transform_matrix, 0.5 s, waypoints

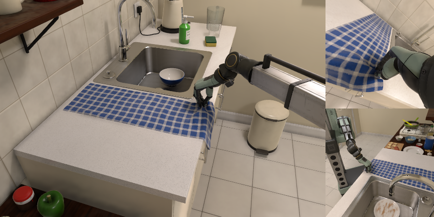R 134 -744 927, 2 -1 -100, 67 -74 2, 0, tips 15 37 124, 21 51 126, 3 49 124, -12 47 122. Camera 680 -18 1564, -36 -72 -60, -89 45 0
matrix: 0.743 0.669 0.015 0.134 0.669 -0.743 -0.014 -0.744 0.002 0.020 -1.000 0.927; gripper: 0.000; thumb: 0.015 0.037 0.124; index: 0.021 0.051 0.126; middle: 0.003 0.049 0.124; ring: -0.012 0.047 0.122

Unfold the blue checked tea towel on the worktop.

matrix: 0.743 0.669 0.019 0.143 0.669 -0.743 -0.015 -0.744 0.004 0.023 -1.000 0.937; thumb: 0.020 0.073 0.106; index: 0.019 0.029 0.115; middle: 0.005 0.041 0.120
